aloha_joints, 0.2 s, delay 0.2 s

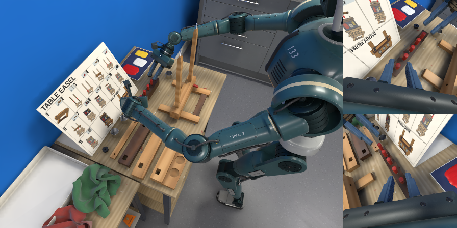R joints 64 16 -75 49 102 -46 -53, 640 -18 103, 27 66 -70, 93 -38 0, 28. L joints 55 30 -57 56 95 -54 -58, 639 152 104, 33 -64 -70, -89 -46 0, 28. Torso joints 424. Base. Camera 248 690 921, 21 -53 -82, -92 -39 1
[0.964, 0.518, -0.995, 0.984, 1.664, -0.937, -1.004, 0.25, 1.119, 0.281, -1.306, 0.860, 1.781, -0.797, -0.931, 0.25, 0.424, 0.000, 0.000, 0.000]

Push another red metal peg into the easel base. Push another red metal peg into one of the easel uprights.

[0.958, 0.507, -0.993, 0.965, 1.666, -0.933, -1.019, 0.25, 1.111, 0.269, -1.301, 0.840, 1.782, -0.793, -0.950, 0.25, 0.424, 0.000, 0.000, 0.000]
